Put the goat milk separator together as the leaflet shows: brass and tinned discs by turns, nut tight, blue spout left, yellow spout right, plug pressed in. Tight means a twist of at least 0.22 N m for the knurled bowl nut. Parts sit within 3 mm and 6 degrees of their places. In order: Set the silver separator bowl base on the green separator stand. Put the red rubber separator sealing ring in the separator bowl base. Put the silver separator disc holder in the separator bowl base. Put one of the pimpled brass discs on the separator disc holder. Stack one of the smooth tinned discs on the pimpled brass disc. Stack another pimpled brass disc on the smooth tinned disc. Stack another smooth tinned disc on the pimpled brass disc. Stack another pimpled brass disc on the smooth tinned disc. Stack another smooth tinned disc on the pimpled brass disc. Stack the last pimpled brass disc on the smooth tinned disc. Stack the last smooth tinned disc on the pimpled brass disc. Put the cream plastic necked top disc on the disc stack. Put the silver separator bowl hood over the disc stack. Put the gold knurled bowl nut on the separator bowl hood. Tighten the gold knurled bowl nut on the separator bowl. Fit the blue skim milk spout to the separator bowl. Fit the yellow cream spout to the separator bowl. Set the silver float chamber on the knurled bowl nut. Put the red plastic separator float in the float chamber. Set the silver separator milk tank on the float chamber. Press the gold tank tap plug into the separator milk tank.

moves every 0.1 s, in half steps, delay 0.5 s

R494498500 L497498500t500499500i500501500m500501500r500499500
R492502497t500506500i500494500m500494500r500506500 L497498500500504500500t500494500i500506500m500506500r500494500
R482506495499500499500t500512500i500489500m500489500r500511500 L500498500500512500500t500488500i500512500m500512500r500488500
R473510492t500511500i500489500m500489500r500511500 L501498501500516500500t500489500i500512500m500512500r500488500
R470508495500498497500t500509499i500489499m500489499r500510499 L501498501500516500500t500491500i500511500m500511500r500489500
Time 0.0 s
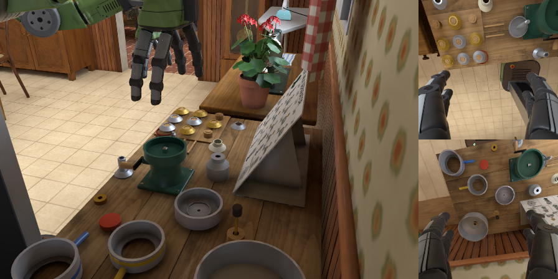C528 R484547391500600500542500591126t518426647i518574647m482574647r482426647e412512396 L455579518500600500458500409126t518574647i518426647m482426647r482574647e385537494

R472510493500498497500t500506500i500489500m500489500r500511500 L503496503501516499500t500494500i500511500m500511500r500489500
R461520490499498496500t500505500i500489500m500489500r500511500 L506498503500530500500t500495500i500504500m500504500r500496500
R437534485497498494500t500506500i500488500m500488500r500512500e438544498 L513496505500554500500t500495500i500504500m500504500r500496500
R417544482497498494500t500507500i500490500m500490500r500510500e414552499 L518494508500574500500t500495500i500500499m500500499r500500499
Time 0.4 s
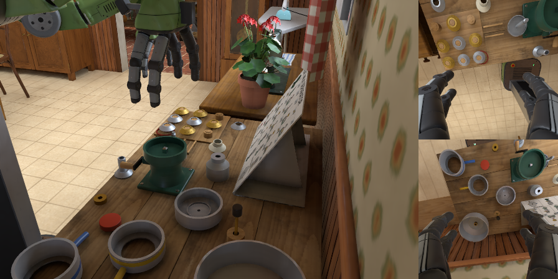C528 R482548390501600499542500591111t518437647i518564647m482564647r482436647e410514396 L456579518500600500451500413110t518563647i518437647m482437647r482563647e385537494

R404544480497498497500t500508500i500496500m500496500r500504500e404540500 L521494511500582500500t500498500i500512500m500512500r500488500e525502509
R400540478497498500500t500508500i500497500m500497500r500503500e397520501 L521494511499584499500t500502500i500501500m500501500r500499500e525498509
R399538480497496503500t500499500i500496500m500496500r500504500e394502504 L519494512499584499500t500498500i500501500m500501500r500499500e525496509
R403538481497496503500t500507500i500481498m500481498r500519498e395492505 L519492512501584499500e525498509
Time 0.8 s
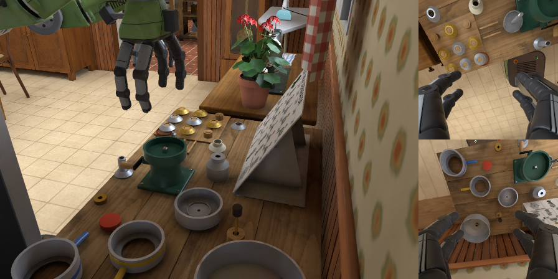C528 R473555387507600498541499591087t518446647i518549647m482549647r482451647e401523395 L458579519499600500427500432094t518555647i518446647m482446647r482554647e387536494

R409540482497498503500t500501500i500499500m500499500r500501500e394486507 L522492512501584499500e525496509
R420540482499498501500t500507500i500496500m500496500r500504500e401482508 L522494509500584500500e525496509
R435534484500498500500t500501500i500509501m500509501r500491501e412476509 L522496509500584500500e525494509
R456524489499498499500i500506500m500506500e430468508 L521496511500584500500
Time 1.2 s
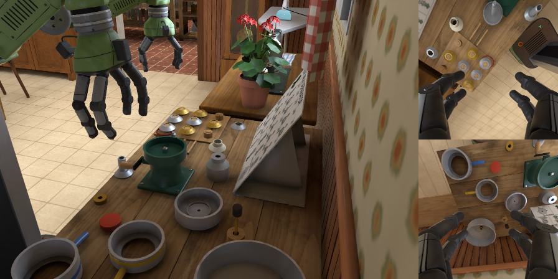C528 R457565383515599495539499592076t518452647i518544647m482544647r482455647e381541395 L463578521500600499402499480089t518554647i518450647m482450647r482550647e393536497

R479512495r500495500e455458507 L521494511501584499500
Re473452506 L522492512501584499500e525498509
Re480450505 L524494511500584500500e522490509
Re480450505 L521494511500584500500
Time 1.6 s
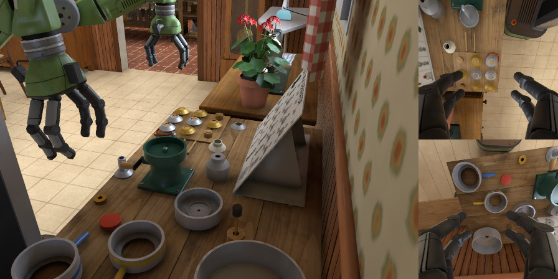C528 R440573380516598494537499593066t518457647i518539647m482539647r482461647e364550396 L468577524500600500409500541087t518551647i518449647m482449647r482551647e398535499

Re479450504 L518494510500582500500
Re479450504 L521492511499582499500e522496509
Re479450504 L521492511499584499500
Re479450504 L521494511501584499500
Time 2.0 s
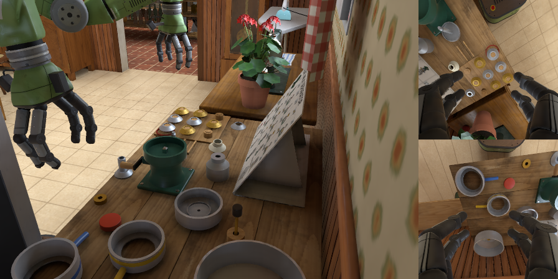C528 R438574379517598494537500593071t518456647i518544647m482544647r482456647e361551396 L473576526499600500450500587087t518551647i518449647m482449647r482551647e404535501

Re479450504 L521494511501584499500
Re479450504 L520494509500582500500
Re479450504 L517494509500574500500e518492508
Re479450504 L514494509501560499500e513488505
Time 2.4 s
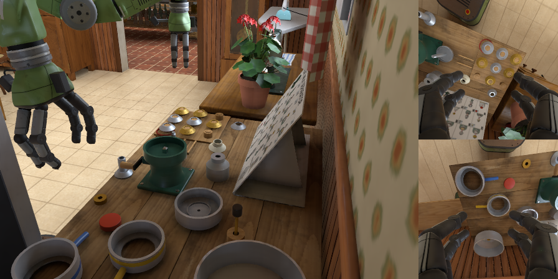C528 R438574379517598493536500593072t518456647i518544647m482544647r482456647e361551396 L478576529499600499509501600087t518551647i518449647m482449647r482551647e409534503

Re479450504 L508494506500542497500
Re479450504 L504494502500524497500
Re479450504
Re479450504 L497498497500502500500
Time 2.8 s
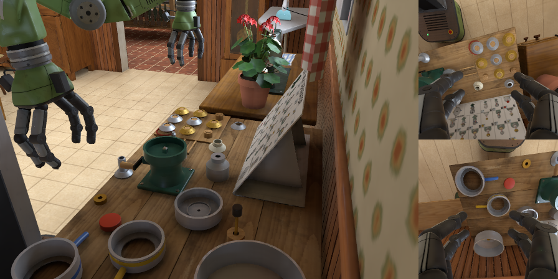C528 R438574379517598493536500593072t518456647i518544647m482544647r482456647e361551396 L483575531499600500564501577087t518551647i518449647m482449647r482551647e414534505

Re479450504
Re479450504
Re479450504 L497498500
Re479450504
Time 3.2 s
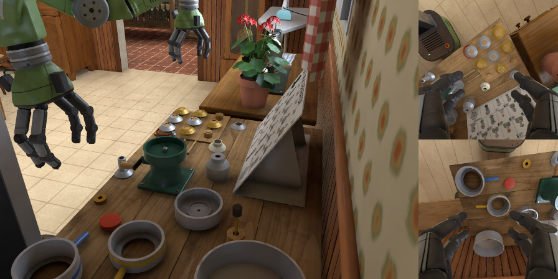C528 R438574379517598493537500593072t518456647i518544647m482544647r482456647e361551396 L485574532500600500578500562087t518551647i518449647m482449647r482551647e415533506

Re479450504 L494496500
Re479450504
Re479450504
Re479450504
Re479450504
R497494500 L496494498
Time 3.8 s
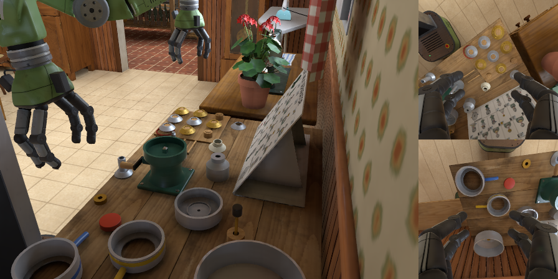C528 R438574379517598493536500593072t518456647i518544647m482544647r482456647e361551396 L484574532500600500578500562087t518551647i518449647m482449647r482551647e415533506

hold
L497496497
L493498487500506500500
L490504471500512500500
L483528450500518500500
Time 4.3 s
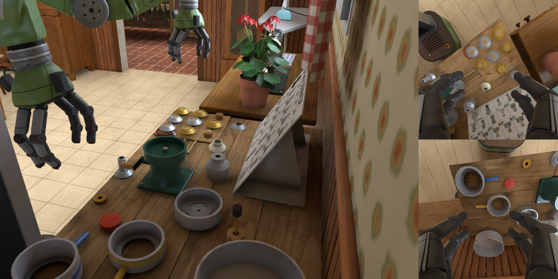C528 R438574379516598494536500593072t518456647i518544647m482544647r482456647e361550396 L484574532500600500578500562087t518551647i518449647m482449647r482551647e415533506

L479554434500524500500
L477566426500528500500
L475570424500530500500
L475570424500530500500
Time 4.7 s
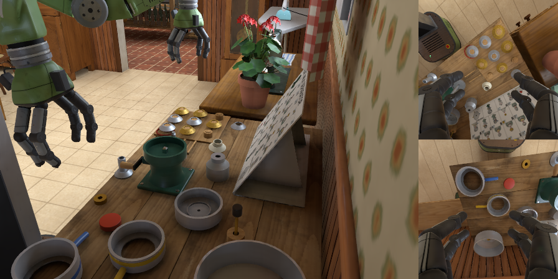C528 R438574379516598493537500593072t518456647i518544647m482544647r482456647e362550396 L483574529500600500581500559087t518551647i518449647m482449647r482551647e414534504

L475570424499530499500
L475570424499530499500
L477570426499528499500
L477570426499528499500
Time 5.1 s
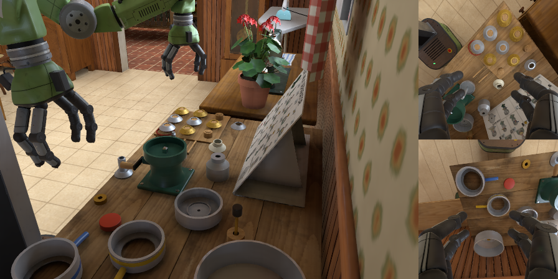C528 R438574379516598494537500593072t518456647i518544647m482544647r482456647e362550396 L479587514500600500591500542087t518551647i518449647m482449647r482551647e406541498

L474570426500528500500
L477566429500528500500
L479562434499526499500
L486550456499518499500
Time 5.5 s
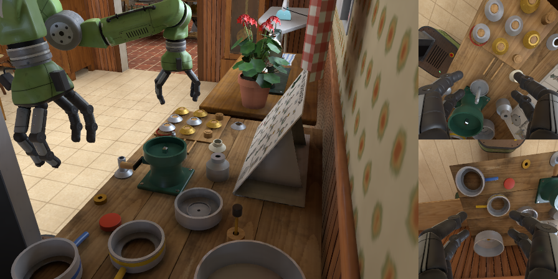C528 R438574379516598494537500593072t518456647i518544647m482544647r482456647e362550396 L475603498500600500598500521087t518551647i518449647m482449647r482551647e398547493

L491538478499508499500
R497498500 L496522493
hold
hold
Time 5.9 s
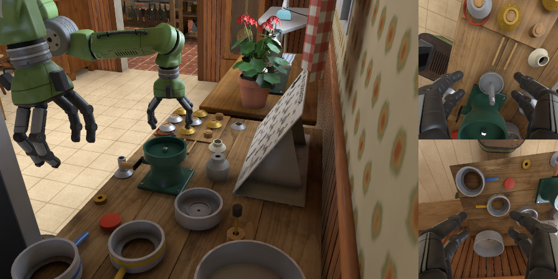C528 R438574379516598494537500593072t518456647i518544647m482544647r482456647e362550396 L470617483499600501600501501087t518551647i518449647m482449647r482551647e394550490

hold
hold
hold
L499502499
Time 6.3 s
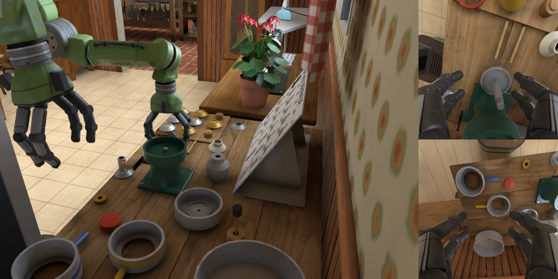C528 R438574379516598494536500593072t518456647i518544647m482544647r482456647e362550396 L470623480500600500600500497087t518551647i518449647m482449647r482551647e394551489

L499504499
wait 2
L500500500
L504514493
L512530486500502500500
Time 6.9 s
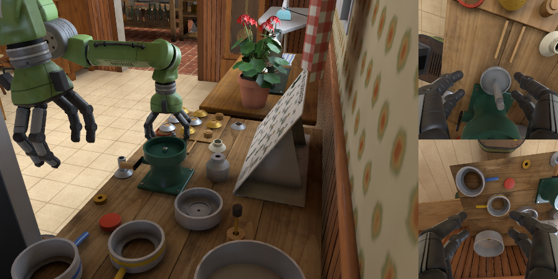C528 R438574379516598494537500593072t518456647i518544647m482544647r482456647e362550396 L470624480500600500600500497087t518551647i518449647m482449647r482551647e394551489

L513540482
L516542482
L513534485
L507522487
L503510494
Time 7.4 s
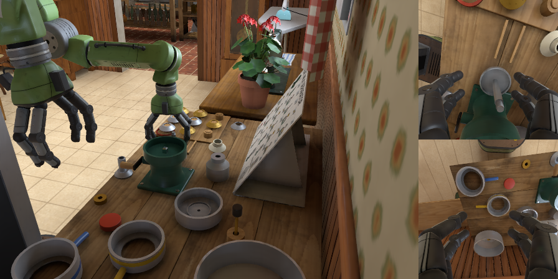C528 R437574379516598494537500593072t518456647i518544647m482544647r482456647e362550396 L471626479500600500600500497087t518551647i518449647m482449647r482551647e396551489

hold
L497498500
hold
Lt500498500i500503500m500503500r500497500
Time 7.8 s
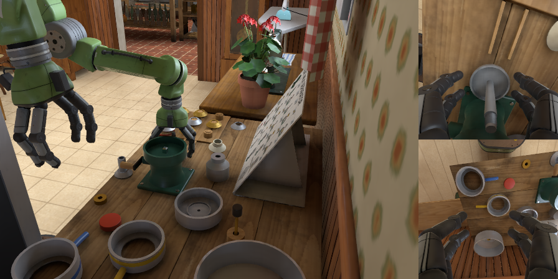C528 R438574379516598494537500593072t518456647i518544647m482544647r482456647e362550396 L474634476499600500600501496087t518551647i518449647m482449647r482551647e401550487

L500498500t500493500i500509500m500509500r500491500
Lt500489500i500512500m500512500r500488500
Lt500490500i500512500m500512500r500488500
Lt500493500i500511500m500511500r500489500
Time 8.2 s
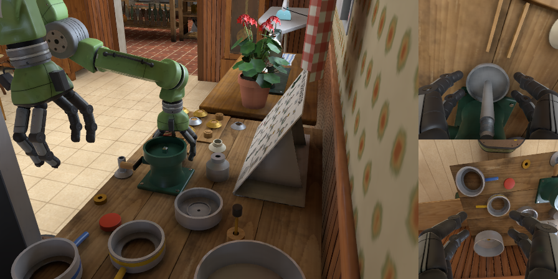C528 R437574379516598494536500593072t518456647i518544647m482544647r482456647e362550396 L474635475500600500600500496087t518551647i518449647m482449647r482551647e401550487

Lt500506500i500499500m500501500r500499500
Lt500502499i500507499m500507499r500493499
Lt500495499i500515498m500515498r500485498
L499496501t500488499i500522496m500522496r500477496
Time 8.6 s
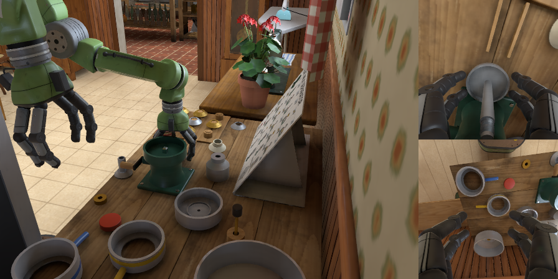C528 R438574379516598494537500593072t518456647i518544647m482544647r482456647e362550396 L474635475500600500600500496070t518543647i518458647m482458647r482542647e402550487

L491478508
L483456516
L477432522
L477414522
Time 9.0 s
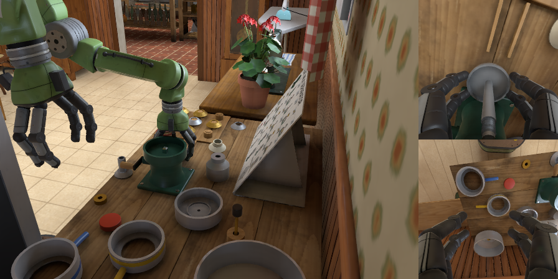C528 R438574379516598494537500593072t518456647i518544647m482544647r482456647e362550396 L474635475500600500600500496068t518544647i518460646m482461646r482540647e401550487

L484402515500500500500
L490402504
L497410476
L500426445
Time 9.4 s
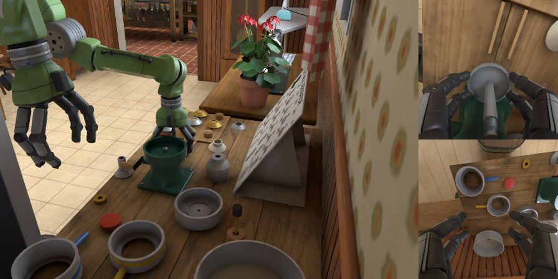C528 R438574379516598494536500593072t518456647i518544647m482544647r482456647e362550396 L472630478500600500600500496064t519542647i518462646m482463646r482540647e396551489

L503452418
L503476404
L503490401
L501498411
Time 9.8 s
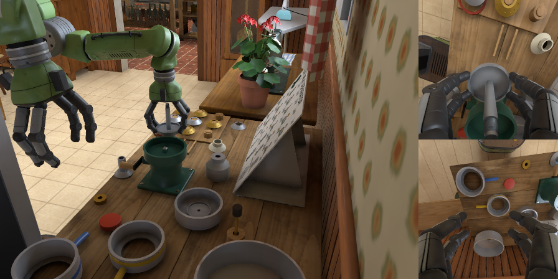C528 R437574379516598494537500593072t518456647i518544647m482544647r482456647e362550396 L469608478501600500600499496064t519542647i518462646m482463646r482540647e392549489

L499508438
L498518469
L497514491
L499502499
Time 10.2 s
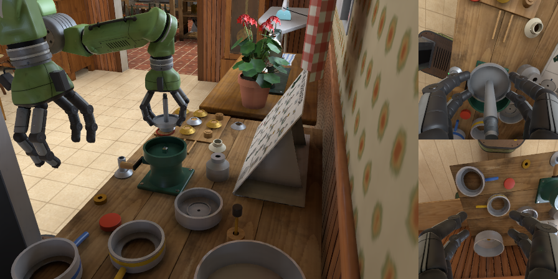C528 R438574379516598494537500593072t518456647i518544647m482544647r482456647e362550396 L470601462500600501600500496064t519542647i518462646m482463646r482540647e397546484

hold
hold
L496500498
L494504500
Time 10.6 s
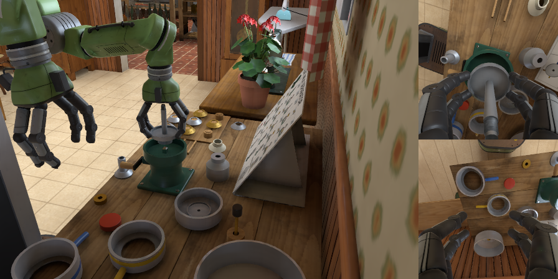C528 R438574379516598494536500593072t518456647i518544647m482544647r482456647e362550396 L471604451500600501600500496064t519542647i518462646m482463646r482540647e400546481

L494512500
L497520500500500497500
L497518500
L497510500
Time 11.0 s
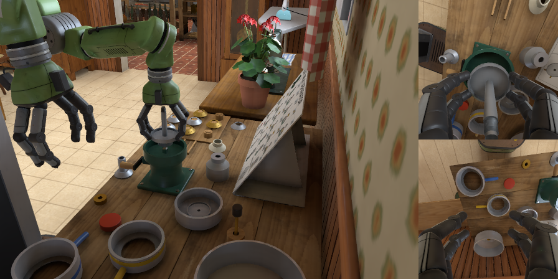C528 R438574379516598494537500593072t518456647i518544647m482544647r482456647e362550396 L471605451500600500600500496064t519542647i518462646m482463646r482540647e400546481

L497504500500500500500
hold
hold
hold
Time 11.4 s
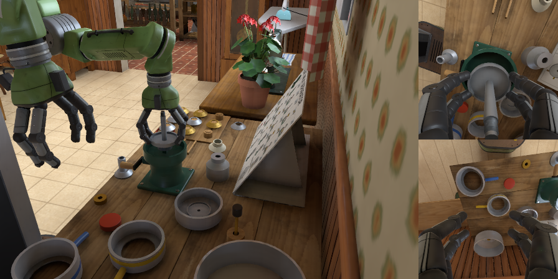C528 R438574379516598494537500593072t518456647i518544647m482544647r482456647e362550396 L470609451501600500600499496064t519542647i518462646m482463646r482540647e399547482

L500506500
L500516500
L497512500
hold
hold
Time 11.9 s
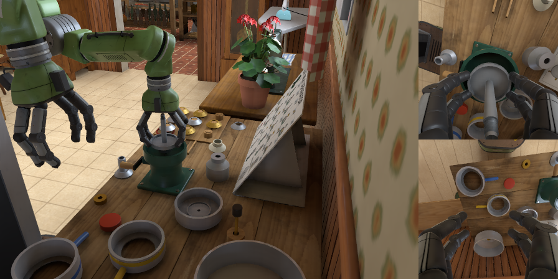C528 R438574379516598494536500593072t518456647i518544647m482544647r482456647e362550396 L470609451501600500600499496064t519542647i518462646m482463646r482540647e399547482

Lt500493500i500514498m500514498r500482498
Lt500498500i500505500m500505500r500494500
Lt500501500i500499500m500499500r500501500
L497494500t500501500i500499500m500499500r500501500
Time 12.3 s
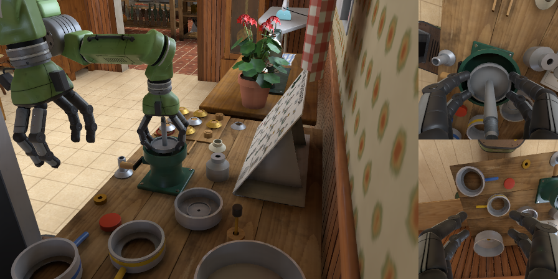C528 R438574379516598494537500593072t518456647i518544647m482544647r482456647e362550396 L470612451501600500600499496064t519542647i518462646m482463646r482540647e399547482

L497472500t500502500i500498500m500498500r500501500
L500446500t500502500i500498500m500498500r500502500
L497430500t500505500i500493500m500493500r500505500e507492496
L497432500t500503500i500493500m500492500e510494496
L499456501t500501500
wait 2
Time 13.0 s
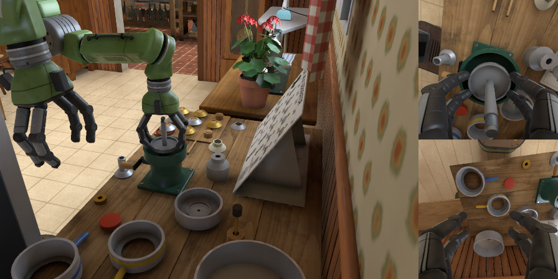C528 R438574379516598494537500593072t518456647i518544647m482544647r482456647e362550396 L470606451501600500600499496069t519545647i518460647m482461647r482543647e399546482

hold
hold
R496498498
R496500496 B500502500
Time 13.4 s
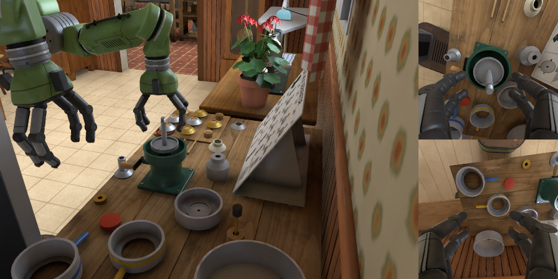C528 R437574379516598494536500593072t518456647i518544647m482544647r482456647e362551396 L470597451501600500600499496078t519547647i518454647m482454647r482547647e400545481

R493500493 B500504500
R492498491 B501506500
R492498491 B501507500
R492498488 B501508500
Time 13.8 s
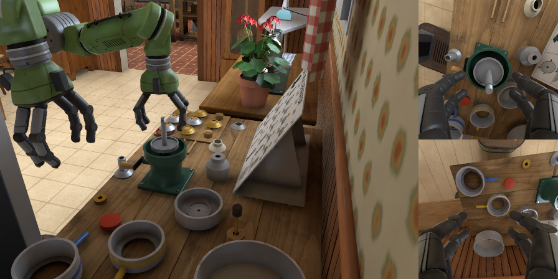C528 R438574379516598494536500593072t518456647i518544647m482544647r482456647e362551396 L470597451501600500600499496078t519547647i518453647m482453647r482547647e400545481

R489498486 B500509500
R486498483 B501511500
R486500480 B501512500
R485498478 B501513500
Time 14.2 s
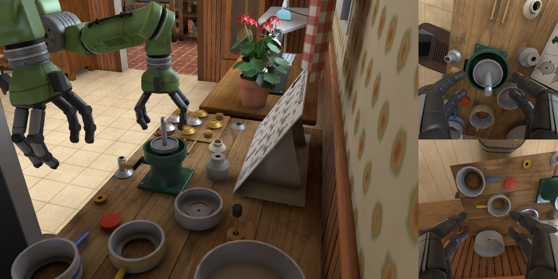C528 R438574379516598494536500593072t518456647i518544647m482544647r482456647e362551398 L472597453501600500600499496078t519547647i518453647m482453647r482547647e401545483

R484498477 B501513500
R484498477 B501514500
R484500474 B501515500
R482500473 B501517500
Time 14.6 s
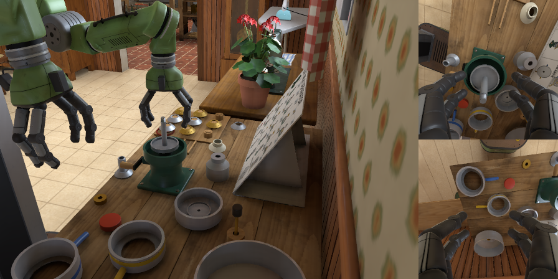C528 R438574379517598494537500593072t518456647i518544647m482544647r482456647e363551401 L473597457501600500600499496078t519547647i518453647m482453647r482547647e403545487

R482498473 B501517500
R482498473 B501517500
R482498473 B501517500
R481498471 B502517499
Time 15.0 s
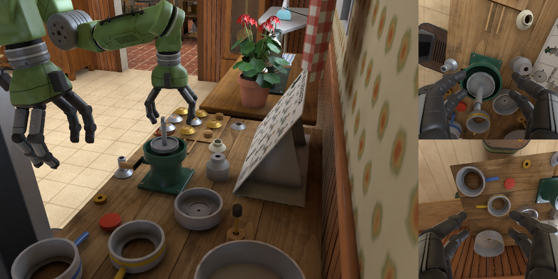C528 R437574378517598494536500593072t518456647i518544647m482544647r482456647e364551405 L476597462501600500600499496078t519547647i518453647m482453647r482547647e406545492

R481498471 B502517499
R481500471 B501516500
R481500471 B501516500
R481498474 B501516500
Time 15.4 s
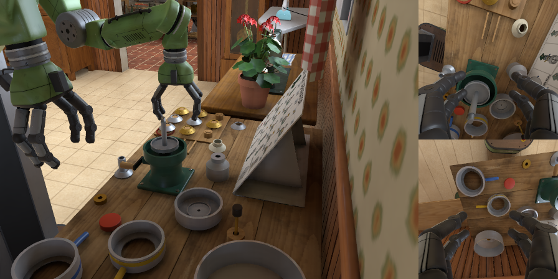C528 R438574379517598494536500593072t518456647i518544647m482544647r482456647e367552410 L480597468501600500600499496078t519547647i518453647m482453647r482547647e409545499

R482498475 B501515500
R484498477 B501514500
R485498478 B501514500
R485498478 B501513500
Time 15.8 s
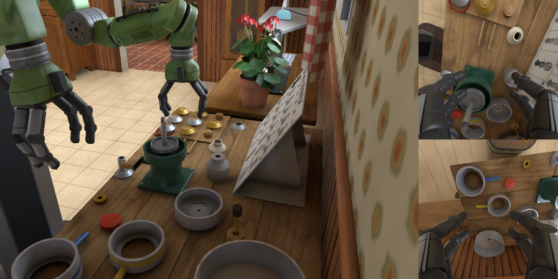C528 R437574378517598494537500593072t518456647i518544647m482544647r482456647e369552414 L484597475501600500600499496078t519547647i518453647m482453647r482547647e413545505

R488498481 B501511500
R489498483 B501510500
R488500484 B501509500
R488500487 B501508500
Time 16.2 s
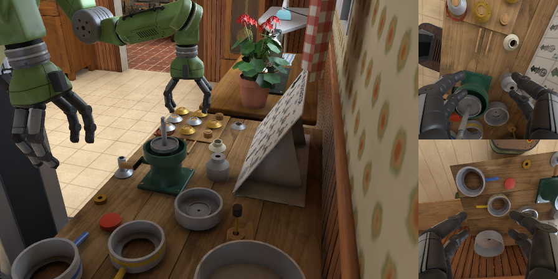C528 R437574379517598494537500593072t518456647i518544647m482544647r482456647e371552418 L487597480501600500600499496078t519547647i518453647m482453647r482547647e416545510

R490498490 B500506500
R495498494 B500504500
R496498496 B500503500
hold
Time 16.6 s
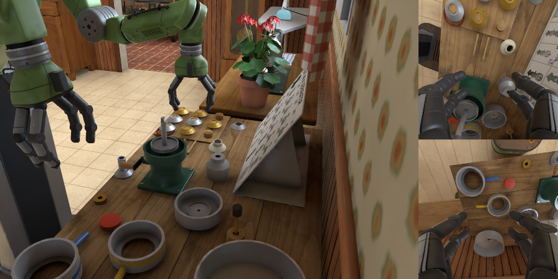C528 R437574379516598494537500593072t518456647i518544647m482544647r482456647e373552421 L489597484501600500600499496078t519547647i518453647m482453647r482547647e418545514

hold
L497498503t500499500i500501500m500501500
L490494512t500493500i500506500m500506500r500494500
L479496528500502500500t500488500i500512500m500512500r500489500
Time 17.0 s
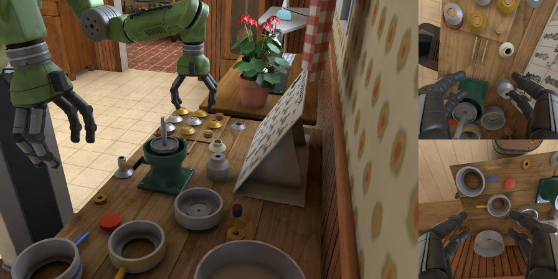C528 R437574379516598494537500593072t518456647i518544647m482544647r482456647e374552422 L490597485501600500600499496078t519547647i518453647m482453647r482547647e419545516

L467518547500504500500t500489500i500511500m500511500r500489500
L458542564500506500500t500498500i500504500m500504500r500496500
L454554571500506500500t500493498i500511498m500511498r500489498
L452554572500506500500t500499500i500501500m500501500r500499500
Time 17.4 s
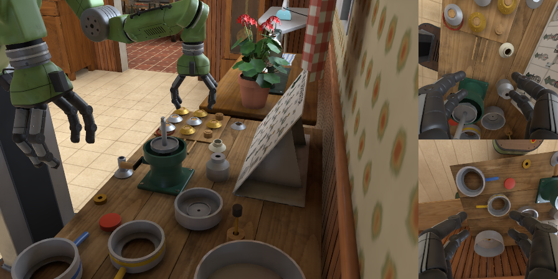C528 R438574378516598494537500593072t518456647i518544647m482544647r482456647e374552422 L489596486501600500600499496075t519545647i518455647m482455647r482546647e419546517

L451556571500506500500t500493499i500508499m500508499r500492499
L451556571500506500500t500501501i500498501m500497501r500502501
L451556571501506501500r500501500
L453554569
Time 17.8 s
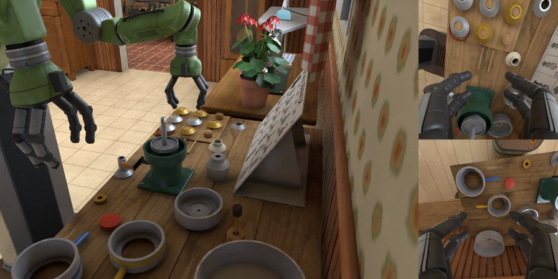C528 R437574379516598494537500593072t518456647i518544647m482544647r482456647e374552422 L480605500501600500600499492051t519534646i518467646m482468646r482533646e408549522

L454552568501504499500i500498500
L460548560501506499500
L472542540
L487534521
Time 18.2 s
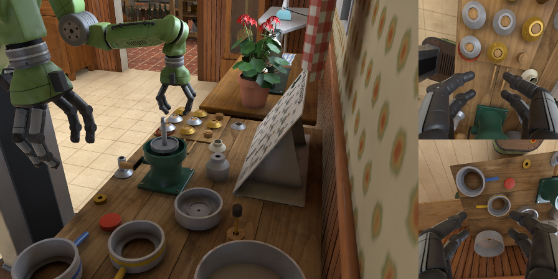C528 R437574379516598494537500593072t518456647i518544647m482544647r482456647e374552422 L470617515500600500599500487050t519533647i518468646m482467647r482533647e395551526

L496518507
L499506501
hold
hold
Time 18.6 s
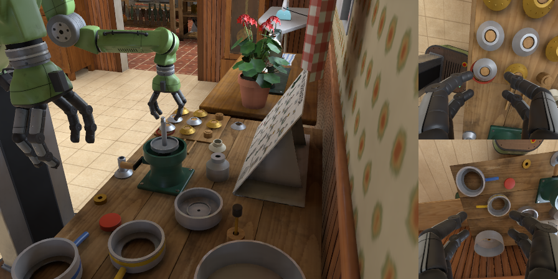C528 R437574379516598494537500593072t518456647i518544647m482544647r482456647e374552422 L463627526500600500599500485052t519534647i518466646m482466647r482534646e387552526

L497516500
L497532500
L499534501
L499526501
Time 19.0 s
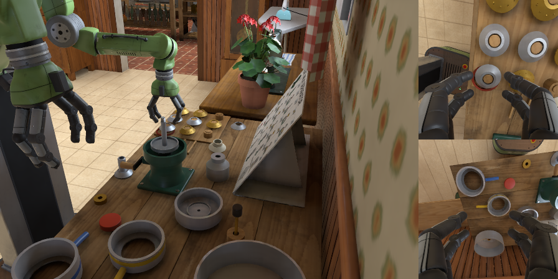C528 R438574379516598494537500593072t518456647i518544647m482544647r482456647e374551422 L463629526500600500599500485052t519534647i518466646m482466647r482534646e387552526

L500514500
hold
hold
hold
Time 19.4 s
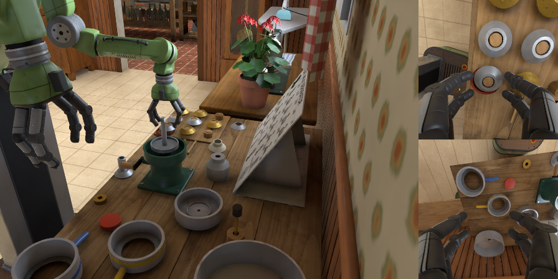C528 R437574379516598494537500593072t518456647i518544647m482544647r482456647e374552422 L463634526500600500599500485052t519534647i518466646m482466647r482534646e388553526

hold
Lt500497500i500503500m500503500r500497500
Lt500491500i500508500m500509500r500492500
Lt500488500i500512500m500512500r500488500
